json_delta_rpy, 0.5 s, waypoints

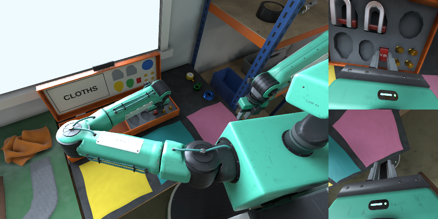R 300 -67 167, 0 0 -100, -1 -100 0, 27. L 472 315 58, 21 6 -98, 31 -95 1, 23. Base. Camera -92 422 842, 58 -16 -80, -19 -98 6

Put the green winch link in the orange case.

{"right": {"position": {"x": 0.4, "y": 0.1, "z": 0.0}}, "left": {"position": {"x": -0.3, "y": 0.2, "z": -1.1}, "rotation": {"roll": -0.1, "pitch": 0.1, "yaw": 0.0}, "grip": 0.35}}
